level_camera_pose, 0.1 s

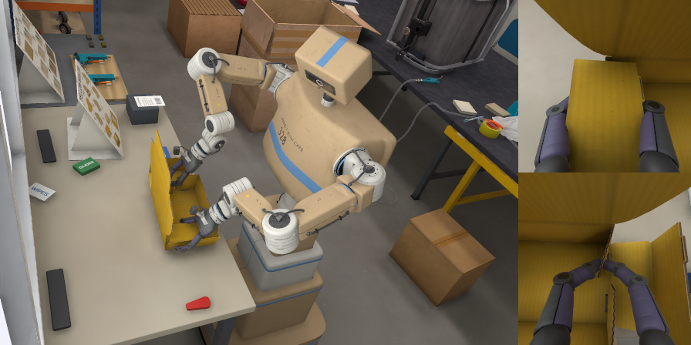R -89 1086 1204, -55 81 -20, -34 0 94, 0, tips 0 -10 146, 0 3 146. L -26 1106 961, -69 70 -20, -35 -8 93, 17, tips 0 10 138, 0 -23 146. Base. Camera 1942, 13 62 77, 98 -21 0
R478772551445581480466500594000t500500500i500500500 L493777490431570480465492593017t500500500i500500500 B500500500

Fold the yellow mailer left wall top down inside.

Rt500527484i500460468 L494780489429567478467495594002t500486496i500539479
